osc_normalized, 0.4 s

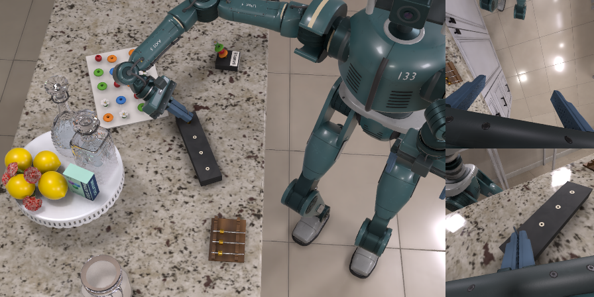R 383 -427 57, -22 79 -57, 96 26 0, 2. L 434 207 353, 0 0 -100, 0 100 0, 110. Base. Camera 1266 259 1526, -48 -31 -83, -55 84 0

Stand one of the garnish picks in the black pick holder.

[0.000, 0.000, -0.004, 0.000, 0.000, 0.000, 0.70, 0.000, 0.000, 0.000, 0.000, 0.000, 0.000, -1.00, 0.000, 0.000, 0.000]
